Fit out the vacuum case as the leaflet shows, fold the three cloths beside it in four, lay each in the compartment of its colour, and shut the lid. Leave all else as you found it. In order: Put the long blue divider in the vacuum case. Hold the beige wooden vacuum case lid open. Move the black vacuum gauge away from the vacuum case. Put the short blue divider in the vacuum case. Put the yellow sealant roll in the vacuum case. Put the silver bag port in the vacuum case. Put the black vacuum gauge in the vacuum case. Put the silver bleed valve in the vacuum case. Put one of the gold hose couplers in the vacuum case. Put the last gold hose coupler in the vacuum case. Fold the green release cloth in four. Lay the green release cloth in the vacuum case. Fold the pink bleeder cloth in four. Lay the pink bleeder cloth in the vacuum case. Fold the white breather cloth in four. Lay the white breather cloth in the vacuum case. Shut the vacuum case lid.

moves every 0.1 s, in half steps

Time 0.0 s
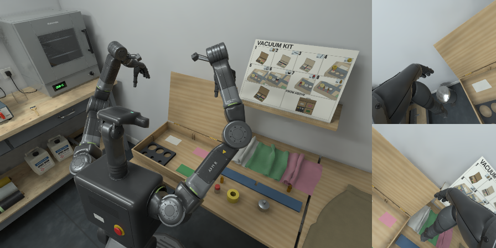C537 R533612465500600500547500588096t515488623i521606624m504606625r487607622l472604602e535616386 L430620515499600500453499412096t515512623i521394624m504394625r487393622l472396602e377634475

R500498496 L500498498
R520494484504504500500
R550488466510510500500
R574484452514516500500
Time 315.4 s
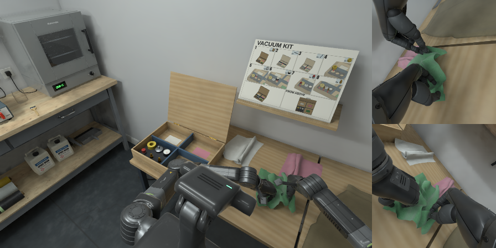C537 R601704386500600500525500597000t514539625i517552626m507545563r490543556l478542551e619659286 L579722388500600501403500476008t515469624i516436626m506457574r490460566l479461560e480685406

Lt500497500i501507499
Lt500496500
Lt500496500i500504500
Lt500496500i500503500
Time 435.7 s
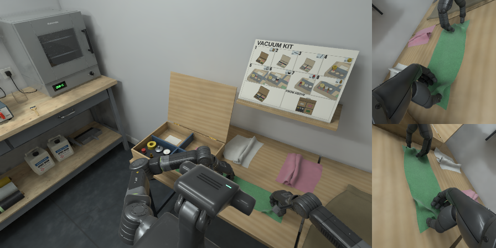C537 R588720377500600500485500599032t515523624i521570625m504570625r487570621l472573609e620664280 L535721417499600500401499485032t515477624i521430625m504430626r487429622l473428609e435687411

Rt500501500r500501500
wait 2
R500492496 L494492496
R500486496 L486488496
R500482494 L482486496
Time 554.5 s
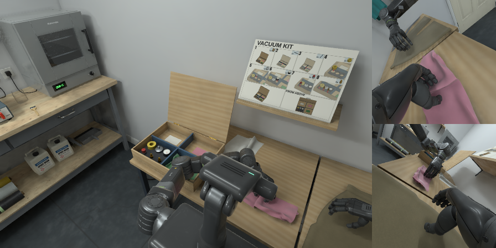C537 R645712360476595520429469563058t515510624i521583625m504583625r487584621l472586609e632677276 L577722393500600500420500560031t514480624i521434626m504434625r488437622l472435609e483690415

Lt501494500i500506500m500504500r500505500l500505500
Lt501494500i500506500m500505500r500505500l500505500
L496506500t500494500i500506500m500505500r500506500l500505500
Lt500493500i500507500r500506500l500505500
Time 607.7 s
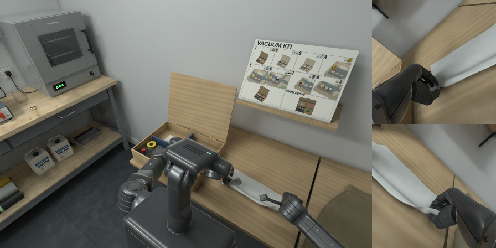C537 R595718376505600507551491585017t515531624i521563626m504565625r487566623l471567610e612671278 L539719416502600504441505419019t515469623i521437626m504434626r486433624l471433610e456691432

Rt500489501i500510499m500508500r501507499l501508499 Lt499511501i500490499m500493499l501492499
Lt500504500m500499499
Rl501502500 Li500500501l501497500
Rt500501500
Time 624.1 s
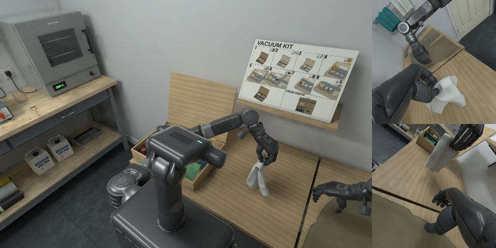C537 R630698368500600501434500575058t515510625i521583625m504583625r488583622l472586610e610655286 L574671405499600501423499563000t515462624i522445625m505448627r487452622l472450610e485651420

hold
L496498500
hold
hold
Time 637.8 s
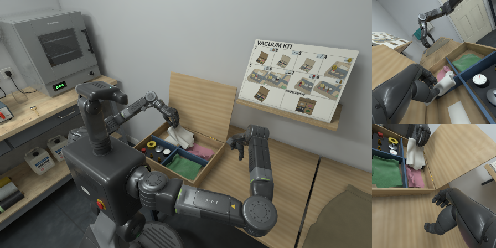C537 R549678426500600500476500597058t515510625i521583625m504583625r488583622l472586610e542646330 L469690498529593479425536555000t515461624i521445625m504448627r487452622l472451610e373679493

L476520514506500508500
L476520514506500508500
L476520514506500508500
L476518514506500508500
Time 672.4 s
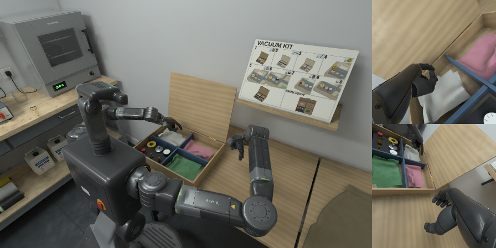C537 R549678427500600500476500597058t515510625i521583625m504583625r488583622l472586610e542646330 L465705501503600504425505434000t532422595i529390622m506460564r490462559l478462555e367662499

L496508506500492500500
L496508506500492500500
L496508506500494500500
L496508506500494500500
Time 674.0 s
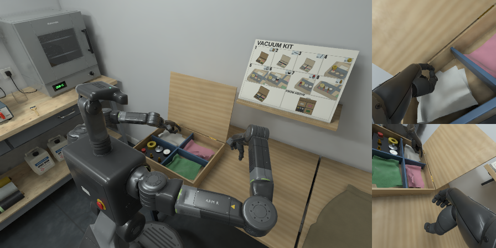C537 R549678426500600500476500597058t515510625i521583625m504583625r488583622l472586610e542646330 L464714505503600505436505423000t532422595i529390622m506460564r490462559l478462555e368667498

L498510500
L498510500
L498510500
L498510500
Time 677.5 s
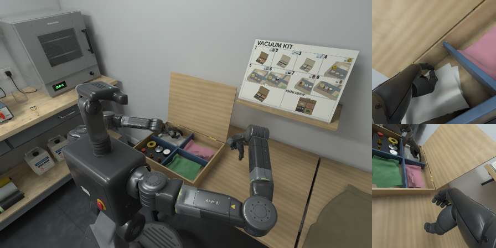C537 R549678427500600500476500597058t515510625i521583625m504583625r488583622l472586610e542646330 L467722503503600505438506422000t532422595i528388621m506460564r490462559l478462555e371672497

L508500490i501502501
L510502488i502503501
L510502488
L510500488
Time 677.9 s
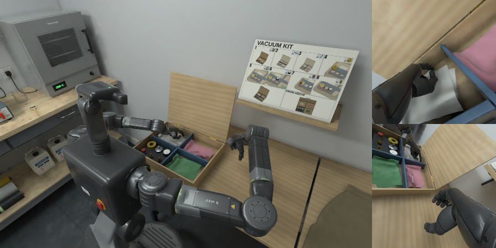C537 R549678427500600500476500597058t515510625i521583625m504583625r488583622l472586610e542646330 L469722502504600505438506422000t532422595i528389621m506460564r490462559l478462555e373672496

L510500488i502503501
L510502488i502504501
L510502488
L510500486i503503501
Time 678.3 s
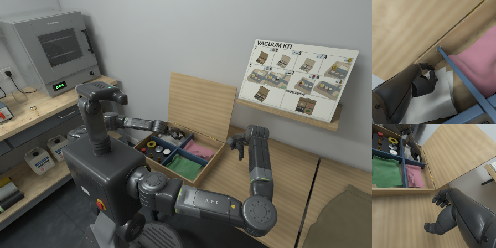C537 R549678426500600500476500597058t515510625i521583625m504583625r488583622l472586610e542646330 L472722500504600505438507422000t532422595i528390621m506460564r490462559l478462555e376673496

L508500488
Li503503502
L500502496
hold
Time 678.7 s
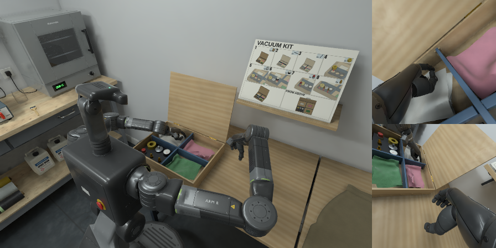C537 R549678426500600500476500597058t515510625i521583625m504583625r488583622l472586610e542646330 L472722499504600506438507422000t532422595i529390622m506460564r490462559l478462555e377673496

hold
L498492498498504502500
L498478498i502503500
L500468500
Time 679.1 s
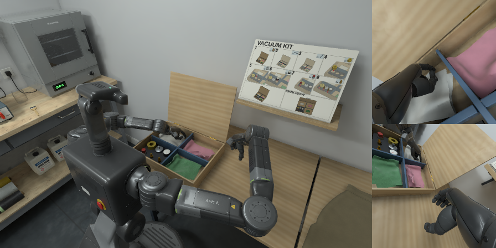C537 R550678426500600500476500597058t515510625i521583625m504583625r488583622l472586610e542646330 L473720498503600505437506423000t532422595i531393623m506460564r490462559l478462555e377673496

L498464500500504502500i499498499
L492462502500510500500i498497499
L488458502498516500500
L486454504498518500500
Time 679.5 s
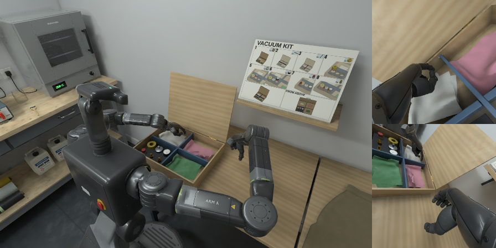C537 R549678426500600500476500597058t515510625i521583625m504583625r488583622l472586610e542646330 L471712499503600504431505428000t532422595i529391621m506460564r490462559l478462555e375669497

L488454504500518500500
L488454504500520498500e476468508
L488458502500518498500
L490474502500512500500
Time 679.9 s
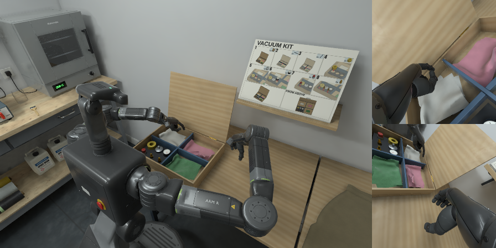C537 R549678426500600500476500597058t515510625i521583625m504583625r488583622l472586610e542647330 L469703500504600504422506437000t532422595i529391621m506460564r490462559l478462555e370663499

hold
L498496500
hold
hold
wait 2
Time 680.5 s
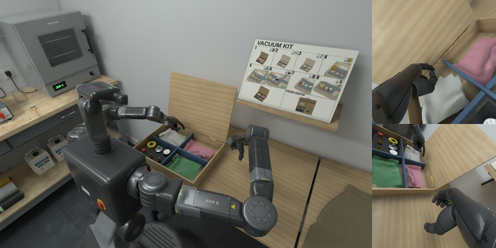C537 R549678426500600500476500597058t515510625i521583625m504583625r488583622l472586610e542646330 L469703500504600504421505438000t532422595i529391621m506460564r490462559l478462555e370662499

L496502496500498500500
L496506492500496500500
L496506490500494500500
L496506490500494500500
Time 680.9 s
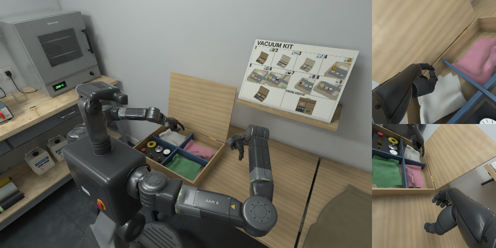C537 R549678426500600500476500597058t515510625i521583625m504583625r488583622l472586610e542646330 L469704498504600504423505436000t532422595i529391621m506460564r490462559l478462555e370663499

L498506490500494500500
L498506490500496500500
L496506490500496500500
L496506490500494500500
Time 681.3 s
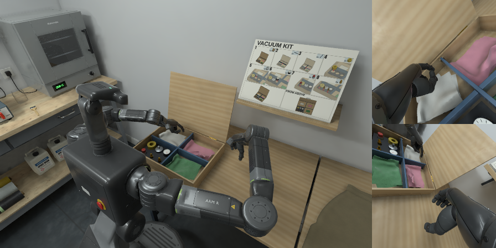C537 R549678426500600500476500597058t515510625i521583625m504583625r488583622l472586610e542646330 L469706496503600504426505433000t532422595i529391621m506460564r490462559l478462555e371664499

L498506490
L498504490500496500500
L496504490500494500500
L496506490500494500500
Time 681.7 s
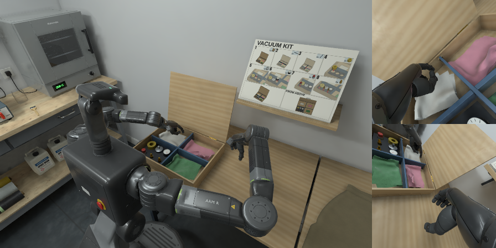C537 R549678426500600500476500597058t515510625i521583625m504583625r488583622l472586610e542646330 L469707494503600504428505430000t532422595i529391621m506460564r490462559l478462555e373665498

L496508490500494500500
L496506490
L496504490500496498500
L496506490500494500500
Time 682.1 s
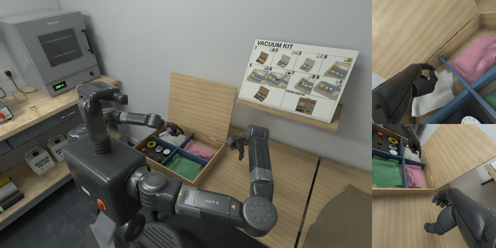C537 R549678426500600500476500597058t515510625i521583625m504583625r488583622l472586610e542646330 L468709492503600504431505428000t532422595i529391621m506460564r490462559l478462555e373667498

L496506490500494500500
L498506490500496500500
L498506492500496500500
L496506490500494500500
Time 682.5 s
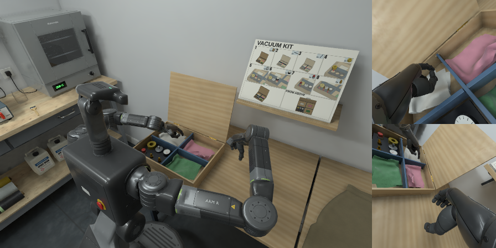C537 R550678426500600500476500597058t515510625i521583625m504583625r488583622l472586610e542647330 L468710491503600504433505426000t532422595i529391621m506460564r490462559l478462555e375668498

L496506490500494500500
L496504490500496500500
L496504492500496500500
L498508492
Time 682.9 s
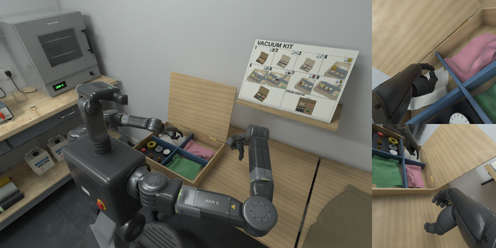C537 R550678426500600500476500597058t515510625i521583625m504583625r488583622l472586610e542647330 L468712489503600504436505423000t532422595i529391621m506460564r490462559l478462555e376670497

L498510494
L498510496
L498508496
L498510496
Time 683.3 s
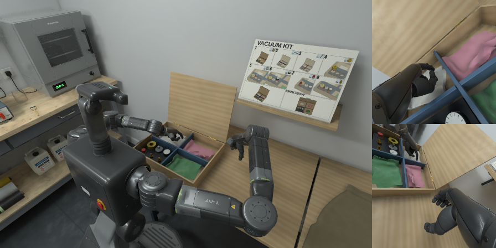C537 R549678426500600500476500597058t515510625i521583625m504583625r488583622l472586610e542647330 L468714488503600504436505423000t532422595i529391621m506460564r490462559l478462555e376671497

L498510496
L498510496
L498508496
hold
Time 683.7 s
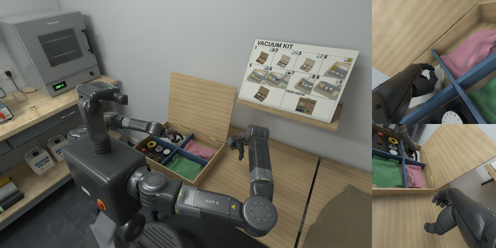C537 R549678426500600500476500597058t515510625i521583625m504583625r488583622l472586610e542646330 L468717487503600504436505423000t532422595i529391621m506460564r490462559l478462555e377672496

hold
hold
L498514500e500500500
L498526500
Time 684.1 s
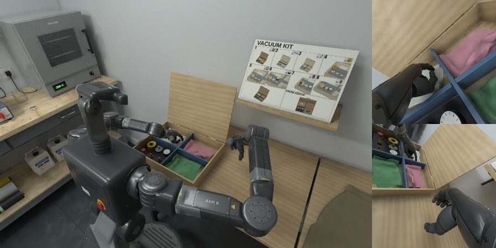C537 R549678426500600500476500597058t515510625i521583625m504583625r488583622l472586610e542646330 L468719487503600504436505423000t532422595i529391621m506460564r490462559l478462555e377673496

L498520500
hold
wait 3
L496500500t500499499
hold
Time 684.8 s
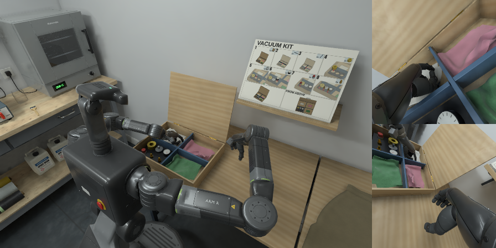C537 R549678426500600500476500597058t515510625i521583625m504583625r488583622l472586610e542646330 L468721487503600504436505423000t532422595i529391621m506460564r490462559l478462555e376674496

L498500500
L498500500
L498502500
Lt500501500
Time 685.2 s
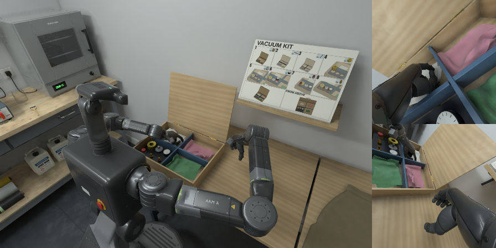C537 R549678426500600500476500597058t515510625i521583625m504583625r488583622l472586610e542646330 L468721487503600504436505423000t532421594i529391621m506460564r490462559l478462555e376674496

L498500500
hold
Lt501501501
Li500499500
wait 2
Lt500500501
L498500502502500498500
L498500508504498498500
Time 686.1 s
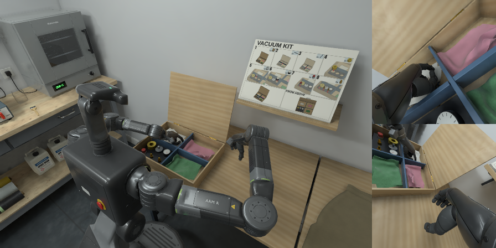C537 R549678426500600500476500597058t515510625i521583625m504583625r488583622l472586610e542646330 L468722487503600504436505423000t533422595i529390621m506460564r490462559l478462555e376674496

L496500514
L498500516
L498500516i500501500
L498500514
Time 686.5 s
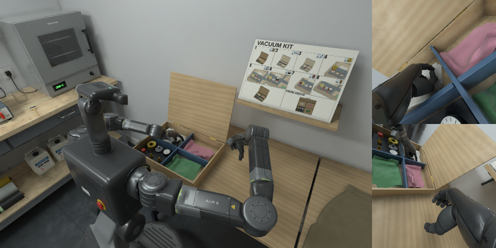C537 R549678426500600500476500597058t515510625i521583625m504583625r488583622l472586610e542646330 L468722490504600506437507423000t533422595i529390621m506460564r490462559l478462555e375674496

L496500514
L496498514
L496498514i499500500
L498498514
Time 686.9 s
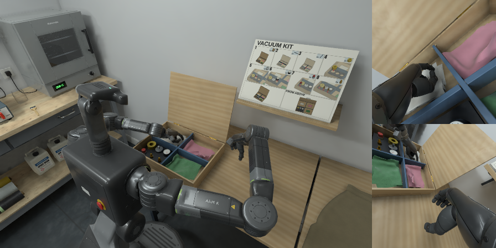C537 R549678426500600500476500597058t515510625i521583625m504583625r488583622l472586610e542646330 L468722493504600506437507423000t533422595i529390621m506460564r490462559l478462555e374673496

L498498514
L498498514i499500500
L498498514
L498498514
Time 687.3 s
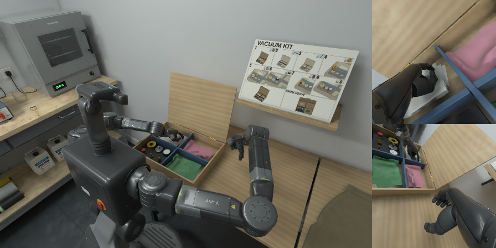C537 R549678426500600500476500597058t515510625i521583625m504583625r488583622l472586610e542646330 L468722496503600506437507423000t533422595i529391621m506460564r490462559l478462555e374673496

hold
hold
Li500499500
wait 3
L496486500
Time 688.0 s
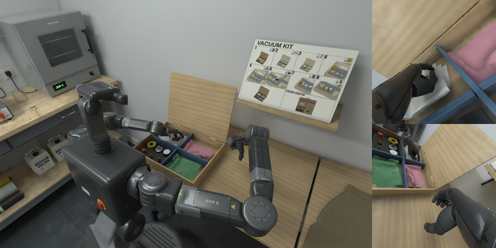C537 R549678426500600500476500597058t515510625i521583625m504583625r488583622l472586610e542647330 L468722497503600506437507423000t533422595i528390621m506460564r490462559l478462555e373673496

L496474500
L498466500
L498468500i500501500
L502462504500510498500
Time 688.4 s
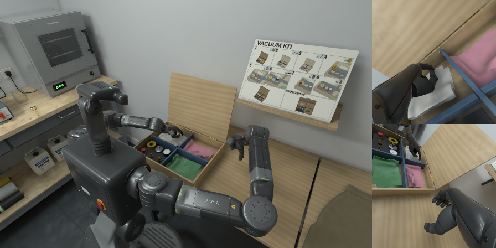C537 R549678426500600500476500597058t515510625i521583625m504583625r488583622l472586610e542646330 L468715497504600506436507423000t533422595i528390621m506460564r490462559l478462555e373671497

L504456506500520498500
L506452506500526500500
L508450506500528500500
L508452508500528500500e490464508
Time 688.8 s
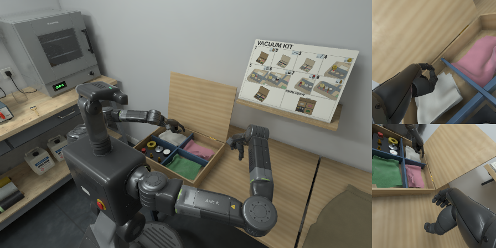C537 R549678426500600500476500597058t515510625i521583625m504583625r488583622l472586610e542646330 L470706499505600505423507436000t533422595i528391621m506460564r490462559l478462555e371665498

L508454508498526500500
L504470504498516498500
L500486502500506498500
hold
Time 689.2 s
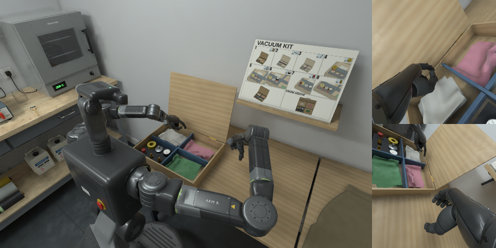C537 R549678426500600500476500597058t515510625i521583625m504583625r488583622l472586610e542646330 L471701500506600504417507444000t533422595i528391621m506460564r490462559l478462555e370661499

hold
L498500498
L496502498
L494506498
L492508500
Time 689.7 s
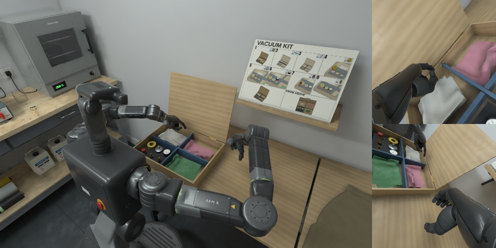C537 R549678426500600500476500597058t515510625i521583625m504583625r488583622l472586610e542646330 L471702499506600504417507444000t533422595i528391621m506460564r490462559l478462555e370661499

L492508498500500502500
L492508498
L494510498498500500500
L492510500
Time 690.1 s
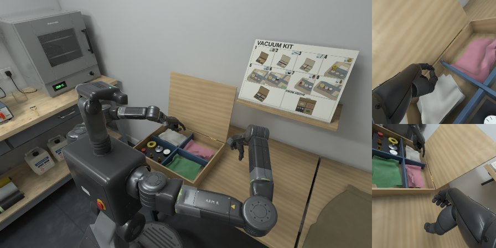C537 R549678426500600500476500597058t515510625i521583625m504583625r488583622l472586610e542646330 L470703499505600504417506444000t533422595i528391621m506460564r490462559l478462555e369662499

L492508500
L492508498500500502500
L492508498
L494510498
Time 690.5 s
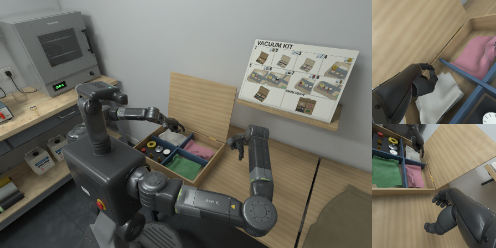C537 R549678426500600500476500597058t515510625i521583625m504583625r488583622l472586610e542646330 L469706499504600503417505444000t533422595i528391621m506460564r490462559l478462555e368663499

L494510498
L492508498
L492508500
L492510500
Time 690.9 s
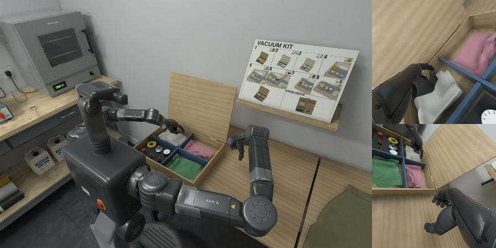C537 R549678426500600500476500597058t515510625i521583625m504583625r488583622l472586610e542646330 L468708499504600504417505444000t533422595i528391621m506460564r490462559l478462555e367664498

L494510498498500500500
L494508498
L494508498
L492508498500500502500
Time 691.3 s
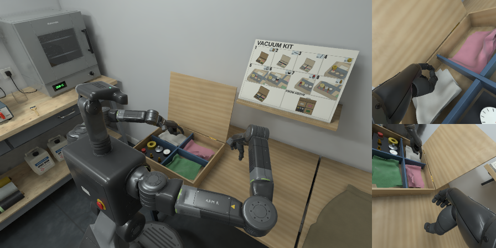C537 R549678426500600500476500597058t515510625i521583625m504583625r488583622l472586610e542646330 L467711499504600503417505444000t533422595i528391621m506460564r490462559l478462555e366665498

L492510498
L492510498
L492510498
L492508498
